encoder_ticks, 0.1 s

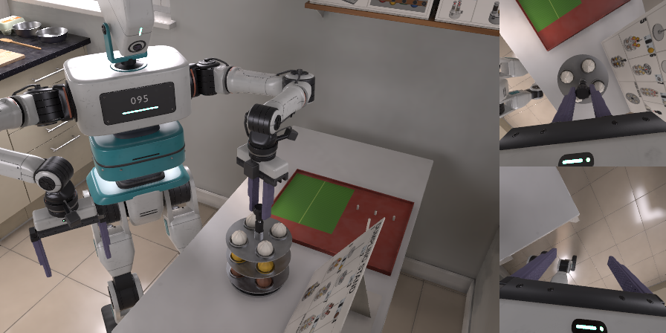R joints 111 56 -115 116 -82 79 -124, 408 -251 938, 0 0 -100, 1 -100 0, 128. L joints 98 37 -86 87 -84 99 158, 509 192 1020, 0 0 -100, 96 30 0, 34. Torso joints 366. Base. Camera 1292 -236 1758, -74 37 -56, 44 90 2
3315,2681,745,3363,1116,2947,639,128,3168,2465,1067,3039,1097,3175,3850,34,366,0,0,2048

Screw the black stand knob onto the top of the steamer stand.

3315,2681,745,3363,1116,2947,639,128,3166,2465,1066,3039,1096,3173,3850,31,366,0,0,2048
